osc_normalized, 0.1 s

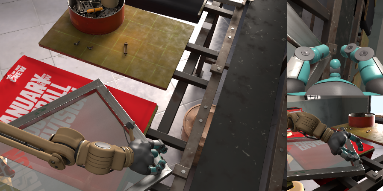R 804 -496 77, 85 -4 -53, 35 -71 62, 26, tips 0 -24 119, 20 11 119, -20 12 119. Camera 542 -850 1001, 27 52 -81, 92 -39 6

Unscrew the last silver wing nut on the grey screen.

[0.022, -0.003, 0.005, -0.003, -0.005, -0.090, 0.64, 0.000, -0.010, 0.004, 0.015, 0.007, 0.010, -0.015, 0.007, 0.010]
